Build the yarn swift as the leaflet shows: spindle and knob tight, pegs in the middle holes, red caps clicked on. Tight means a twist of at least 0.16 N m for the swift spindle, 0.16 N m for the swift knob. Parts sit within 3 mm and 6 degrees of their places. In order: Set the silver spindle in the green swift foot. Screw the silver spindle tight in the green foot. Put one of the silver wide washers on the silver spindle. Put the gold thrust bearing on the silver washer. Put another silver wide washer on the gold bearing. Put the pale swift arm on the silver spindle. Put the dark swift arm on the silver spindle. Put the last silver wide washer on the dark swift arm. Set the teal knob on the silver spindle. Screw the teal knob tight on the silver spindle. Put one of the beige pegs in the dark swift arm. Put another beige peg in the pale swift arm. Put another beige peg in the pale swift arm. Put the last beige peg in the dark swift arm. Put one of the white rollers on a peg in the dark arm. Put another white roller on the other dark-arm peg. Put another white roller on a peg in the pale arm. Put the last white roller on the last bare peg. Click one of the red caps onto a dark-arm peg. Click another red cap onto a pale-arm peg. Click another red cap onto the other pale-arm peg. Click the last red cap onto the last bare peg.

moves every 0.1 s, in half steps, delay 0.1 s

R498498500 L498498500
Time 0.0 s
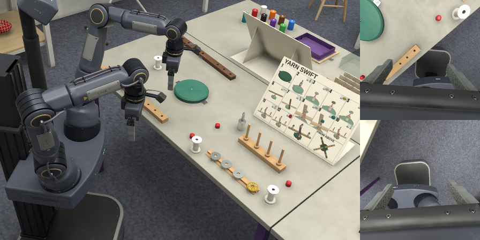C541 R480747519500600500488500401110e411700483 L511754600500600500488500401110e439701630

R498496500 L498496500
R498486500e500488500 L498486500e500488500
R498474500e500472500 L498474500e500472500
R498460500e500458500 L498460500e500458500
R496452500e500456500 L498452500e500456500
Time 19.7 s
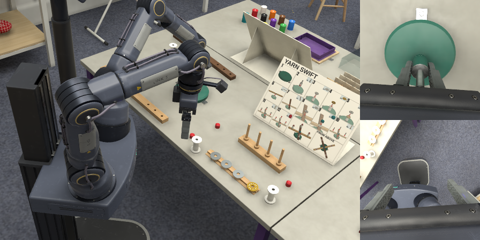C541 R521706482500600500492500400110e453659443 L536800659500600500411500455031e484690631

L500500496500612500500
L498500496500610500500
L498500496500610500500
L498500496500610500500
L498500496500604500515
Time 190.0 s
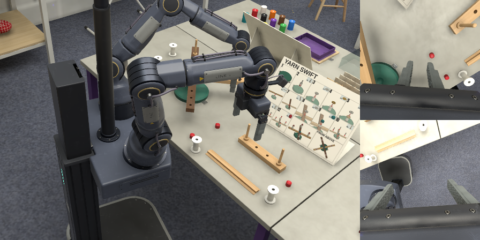C541 R567712489500600500543500410110e490661474 L578769605500600500488500401028e507678615

L550526404
L547526406
L545528406
L541530412
L526534436
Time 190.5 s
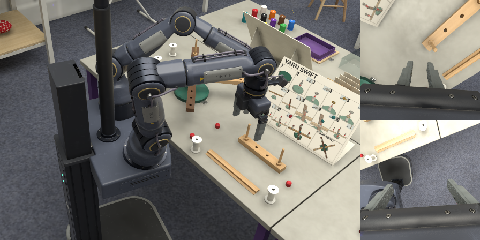C541 R567712489500600500543500410110e490661474 L591776580500600500488501401028e520690599

L511534471
L503522492
hold
hold
hold
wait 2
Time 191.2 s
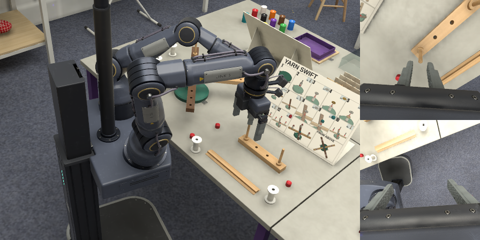C541 R567712489500600500543500410110e490661474 L592781576501600500488500401028e522694597

L496498504
hold
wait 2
L500516500
L502536498
L502556500
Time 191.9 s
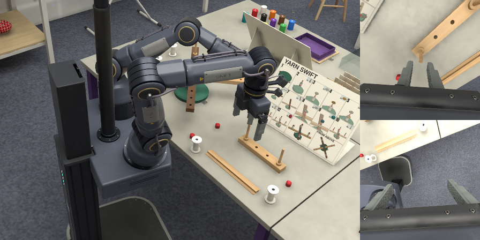C541 R567712489500600500543500410110e490661474 L593783576501600500488500401028e523696597

L502562502
L500562504
L502554502
L500542500
L496528500
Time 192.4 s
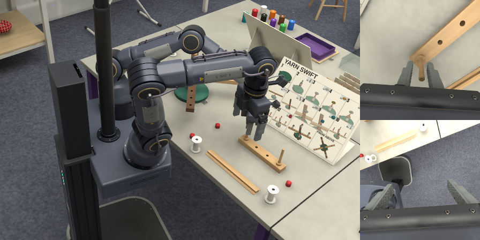C541 R567712489500600500543500410110e490661474 L594797577500600500488500401028e526702596

L496512500
hold
hold
L496498500498500500472
hold
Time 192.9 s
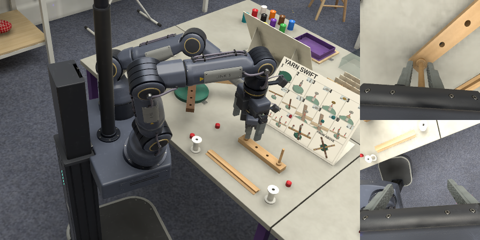C541 R567712489500600500543500410110e490661474 L593801577501600500488500401028e527704596

hold
hold
hold
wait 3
L498482502
L498464502
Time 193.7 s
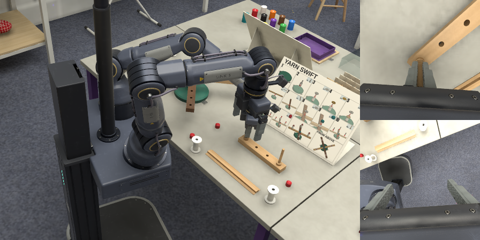C541 R567712489500600500543500410110e490661474 L593801576500600499488499401009e527704596

L494448503
L489440505
L479422510
L468408519
L450410535
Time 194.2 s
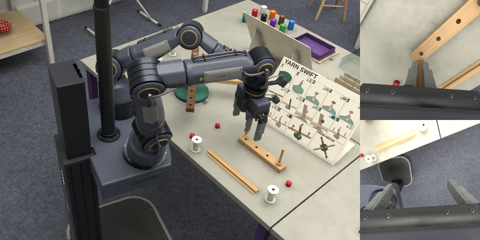C541 R567712489500600500543500410110e490661474 L591786578501600500488500401009e521692599

L431424550
L423444565
L419456572
L416470578
L410480578
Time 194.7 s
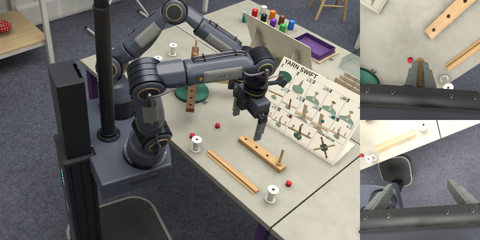C541 R567712489500600500543500410110e490661474 L573770592501600499488499401009e503674611

L412490578
L410496580
L408500579
L406500579
L406500579
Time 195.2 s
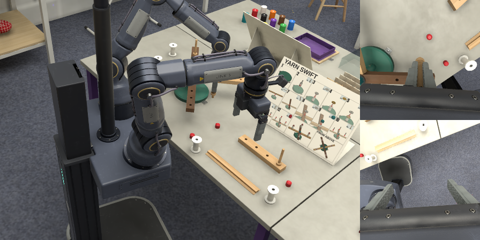C541 R567712489500600500543500410110e490661474 L553768610501600499488499401009e488666620

L408498577
L408500579
L408500577
L410502576
L414502574
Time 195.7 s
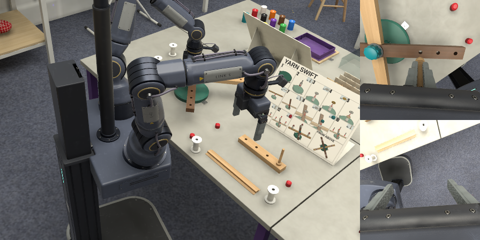C541 R567712490500600500543500410110e490661474 L530769630501600499488499401009e468661628

L412500574
L415496570
L410498574
L412502574
L415508572
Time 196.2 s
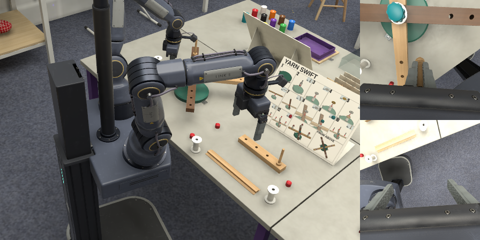C541 R567712490500600500543500410110e490661474 L508769649501600499488499401009e451660630

L426512561
L448522541
L474528518
L494520503
L498508500
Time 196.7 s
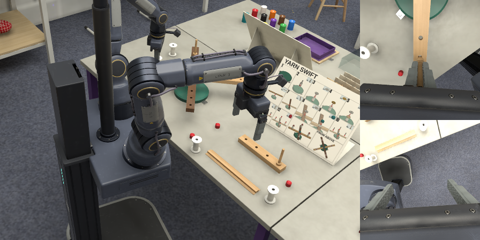C541 R567712490500600500543500410110e490661474 L492774662501600499488499401009e447660630

hold
hold
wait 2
L500498498
hold
L500500498
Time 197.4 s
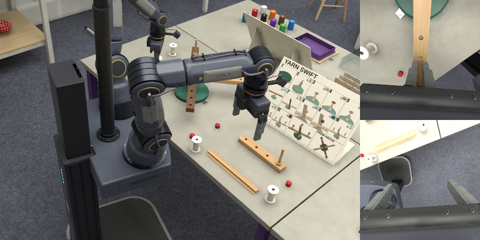C541 R567712490500600500543500410110e490661474 L493774662501600499488500401009e447660630

hold
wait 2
L498500498
L496502498
L496506498
L496510500
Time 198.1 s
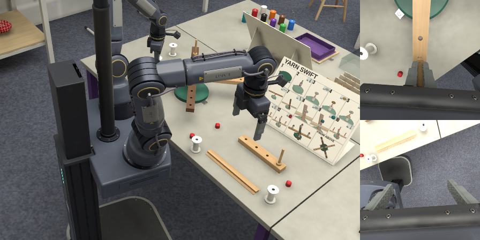C541 R567712490500600500543500410110e490661474 L493775661501600499488500401009e447660631

L496518500
L498522498
L498522498
L498518498
L498510500
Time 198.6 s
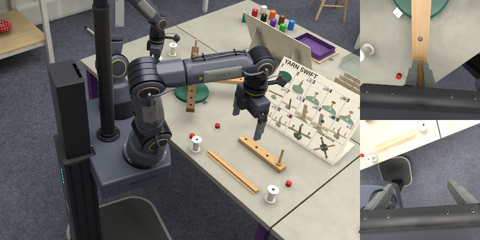C541 R567712490500600500543500410110e490661474 L492780661501600499488499401009e451661633

hold
hold
hold
L498500500502500500519
hold
hold
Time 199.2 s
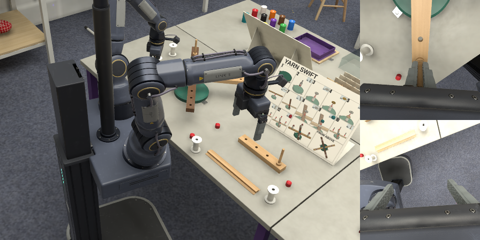C541 R567712490500600500543500410110e490661474 L492781661501600500488500401009e451661633

hold
hold
hold
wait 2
R515516515500500500460 L498476498
R531536531500500500460 L498448498
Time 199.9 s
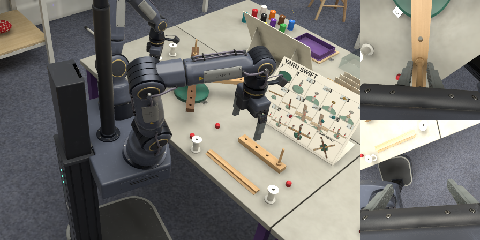C541 R567712490500600500543500410110e490661474 L492780661500600500488500401028e451661633

R546554547500500500460 L498418500
R555564554 L494400503
R565570559500500498460 L479392508498498500500
R567570559500500498460 L462396514498494502500
R569572559502500498461 L452398521500492502500
